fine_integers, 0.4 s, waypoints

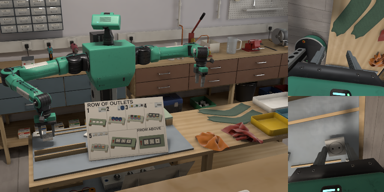R 477 -507 73, 0 0 -100, -8 -100 0, 54. L 436 500 213, 1 -1 -100, 100 -8 1, 64. Base. Camera 2071 -631 942, -84 37 -39, 41 91 0
47696,-50731,7278,-31372,1281,7,5364,43616,49998,21267,23026,21225,-13,6390,0,0,0

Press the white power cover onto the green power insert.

47483,-35416,10402,-31414,1279,-9,4278,43636,50026,21237,23025,21223,-18,6390,0,-1,1
